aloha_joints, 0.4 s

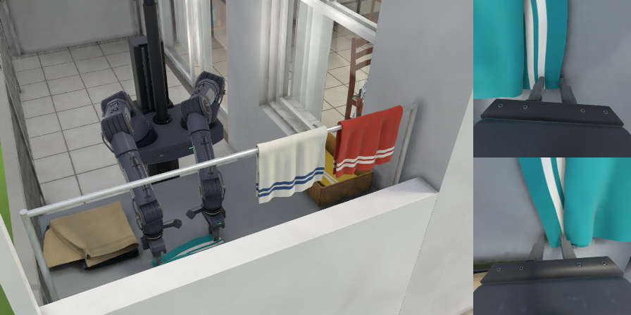R joints 5 68 -6 57 -18 53 94, 625 -255 815, 0 0 -100, 100 0 0, 31. L joints -35 87 -41 48 27 59 -78, 604 -28 816, 0 0 -100, -100 0 0, 31. Torso joints 568. Base. Camera 1794 -497 2143, -72 34 -60, 43 90 0
[-0.605, 1.527, -0.716, 0.846, 0.480, 1.032, -1.368, 0.28, 0.088, 1.193, -0.103, 1.001, -0.316, 0.926, 1.636, 0.28, 0.568, 0.000, 0.000, 0.000]

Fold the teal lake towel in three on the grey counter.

[-0.606, 1.528, -0.715, 0.855, 0.481, 1.017, -1.366, 0.22, 0.091, 1.199, -0.103, 0.995, -0.316, 0.926, 1.634, 0.25, 0.568, 0.000, 0.000, -0.001]
